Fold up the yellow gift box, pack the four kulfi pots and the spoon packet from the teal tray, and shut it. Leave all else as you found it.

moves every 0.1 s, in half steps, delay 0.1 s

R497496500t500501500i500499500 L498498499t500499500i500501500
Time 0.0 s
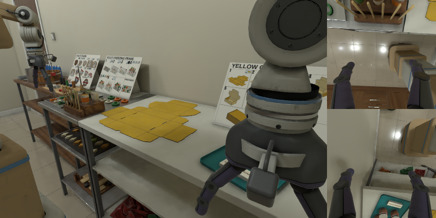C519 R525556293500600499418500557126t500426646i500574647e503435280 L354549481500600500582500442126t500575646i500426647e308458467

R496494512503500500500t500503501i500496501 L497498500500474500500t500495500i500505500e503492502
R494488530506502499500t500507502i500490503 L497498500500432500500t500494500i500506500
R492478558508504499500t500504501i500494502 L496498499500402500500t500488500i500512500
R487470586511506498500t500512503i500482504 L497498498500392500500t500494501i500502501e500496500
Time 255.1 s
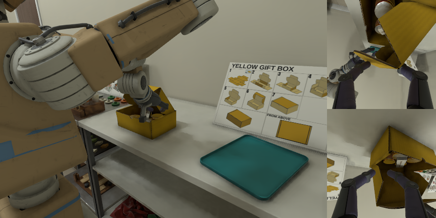C519 R490564430521563575403502526028t500477646i500522647e517485361 L467545461566556449551517584052t500535646i500466646e363494489

R541474459506460500500
R533466465499474502500t500494500i500506500 L497500495503502497500
R525462469485492502500t500496500i500504500 L495502493508504494500i500500501
R515462476476510503500t500495500i500505500 L495506493514506491500
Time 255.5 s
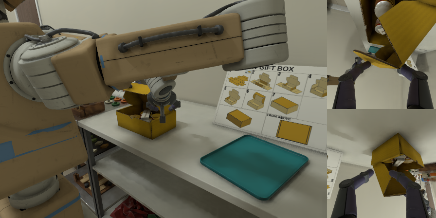C519 R498560422503562579400501503038t500472646i500527647e530499324 L467545460566556449552516584051t500535646i500467646e363494489

R510464482472520502500 L495508493515508489500t500499500
R505470488476520500500t500497500i500503500 L495510490515510489500
R505478491482518500500 L495510490516508488500i500501500
R502488494 L496510489518508489500t500499500
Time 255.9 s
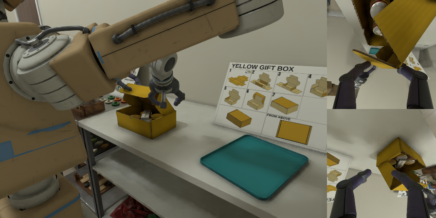C519 R500553417508574567401501512048t500467646i500532647e526485328 L466547459567556451557504582051t500534646i500466647e363494489

R500494497494504500500 L498508490518506489500
L498508493516506488500t500496500i500506499
L498508496517506486500t500493499i500511498
L498510496519504487500t500490498i500515496
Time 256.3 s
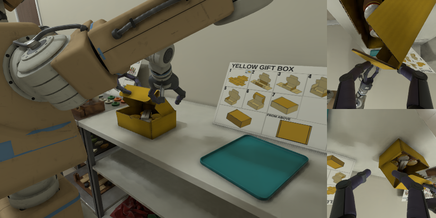C519 R501552417511577563401501516049t500467646i500532647e524481331 L466549457569556454561489579050t500534646i500467647e362494489

L497510495516504488500t500493499i500511498
L497508495516506488500t500494499i500507499
L497510495516506488500t500496500i500503500
L497510495518502489500t500499500i500501500
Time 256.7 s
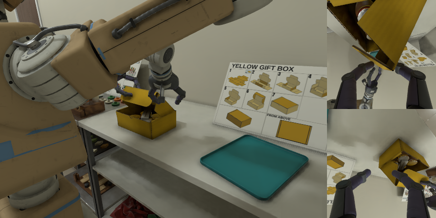C519 R501552417511577563401501516049t500467646i500532647e524481331 L466552457573554459562473574037t500529645i500475645e360495490

L497510495519500490500t500501500i500500499e501494498
L495510496519498493500t500502500i500499500e501492498
L494510498521496494500t500501500i500500499
L493510499521494494500i500501500
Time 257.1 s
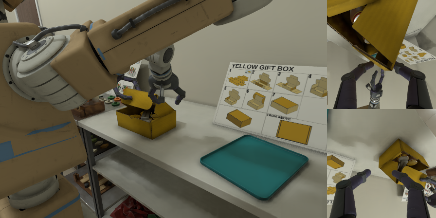C519 R501552417511577563401501516049t500467646i500532647e524481331 L465554456576554465560460569038t500529645i500474645e360494490

L492510501521494494500t500500501i500499501
L492510501521494497500t500496499i500505500
L493510502521494497500t500494499i500507499
L493514499521494494500
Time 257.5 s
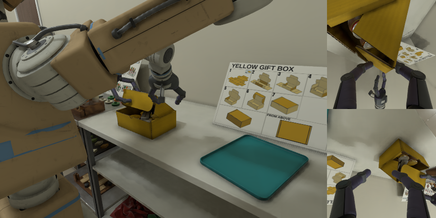C519 R501552417511577563401501516049t500467646i500532647e524481331 L464556456579556476556448564041t500530646i500472646e360494489

L490518496521494491500i500507499
L488522492518496489500t500494499i500509499
L488526489516498488500t500493498i500509498
L486530488t500491498i500510498
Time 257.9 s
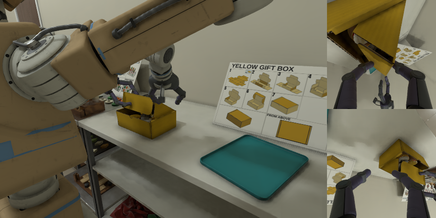C519 R501552417511577563401501516049t500467646i500532647e524481331 L463560455583554487551436558037t500529646i500475646e360496490

L485530487t500490498i500511497
L487520491t500490498i500510497
Lt500491498i500510497
Li500508498
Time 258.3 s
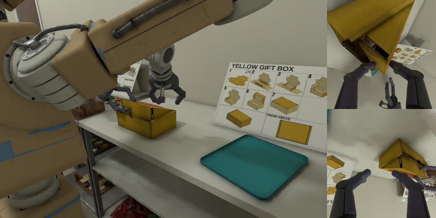C519 R501552417511577563401501516049t500467646i500532647e524481331 L461566453585552489549432555028t500525645i500480645e360503491

Lt500495499i500504499
Lt500497499i500502500
Lt500498500i500500501
hold
Lt500499500i500500501
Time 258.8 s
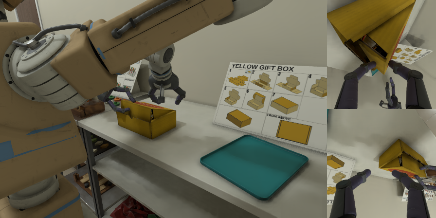C519 R501552417511577563401501516049t500467646i500532647e524481331 L460566453585552489549432555028t500524646i500480646e360503491

R500498500
Lt500501500i500499500
hold
hold
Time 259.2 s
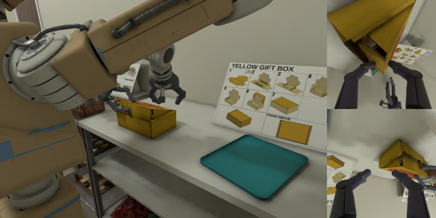C519 R501552417511577563401501516049t500467646i500532647e525481331 L460566453585552489549432555029t500524646i500478646e360503491

hold
hold
L500498497496500502500
L500496497492502506500t500501500i500498500e508486497
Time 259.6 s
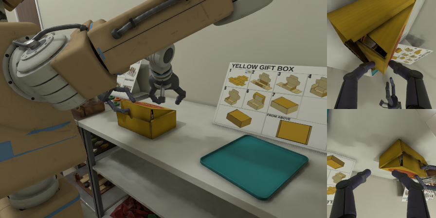C519 R501552417511577563401501516049t500467646i500532647e525481331 L460566453585552489549433556031t500525646i500477646e360503491

L500496497489502506500t500503500i500496500
R498496499 L498498496488502508500t500505500i500494500
L497498495486502509500t500504500
L495496493486502509500t500503500i500496500
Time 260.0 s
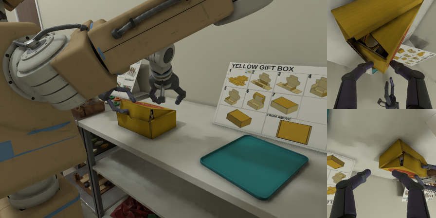C519 R501552417511577563401501516049t500467646i500532647e525481331 L460566452581556483553440560039t500529646i500473646e360500491

L495496493488502508500
L495496493486502507500t500502500i500497500
L494498495485502508500
L494498495486502509500t500502500i500498500
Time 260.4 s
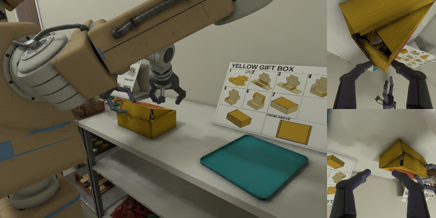C519 R501552417511577563401501516049t500467646i500532647e524481331 L459566451578558477557450565046t500532646i500469646e360499490

L495496496488502508500t500502500
L497496495488502508500t500502500i500498500
L495496493486502509500e508490497
L495498493486502509500t500502500i500497500
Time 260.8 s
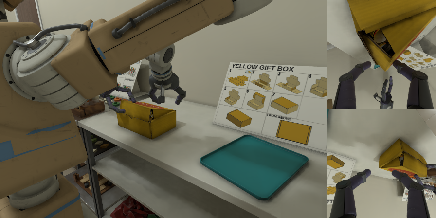C519 R501552417511577563401501516049t500467646i500532647e524481331 L459565450574560470560460569052t500536646i500467646e360498490

L495504493486502509500
L494512492486502509500t500501500i500497500
L494522489488502508500
L492530488491500508500
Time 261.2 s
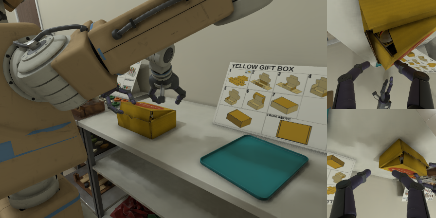C519 R501552417511577563401501516049t500467646i500532647e524481331 L458567449570562463563471571058t500539646i500465646e361498490

L492530491492500509500
L494524495493500508500t500498500
L497520497493500505500t500497500
L498516499
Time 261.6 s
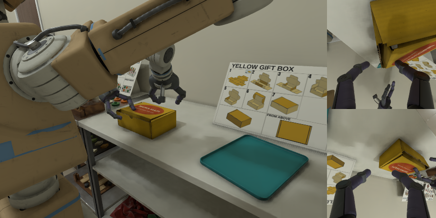C519 R501552417511577563401501516049t500467646i500532647e524481331 L457573448567563460565478573060t500540646i500464646e362501490

L498510499499500502500t500496500i500499501
hold
Lt500496500
Lt500495500
L497498497
L497484497t500495500
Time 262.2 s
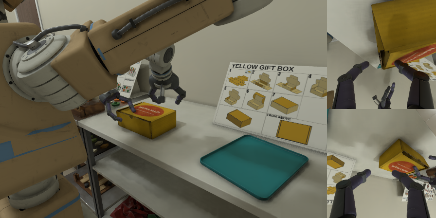C519 R501552417511577563401501516049t500467646i500532647e524481331 L457574448567563460565479573060t500539646i500463647e363503491

L494466498
L482442505t500499500
L467428516t500502500e452454498
L453420523e440450493
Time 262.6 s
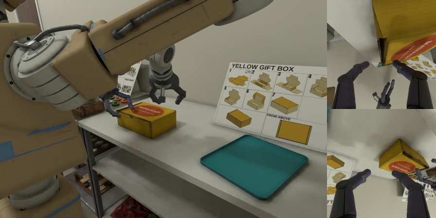C519 R501552417511577563401501516049t500467646i500532647e524481331 L455568448566563459565479573055t500535646i500463647e360499490

L449422525t500502500
L457440519
L470458513
R498498499 L485478505
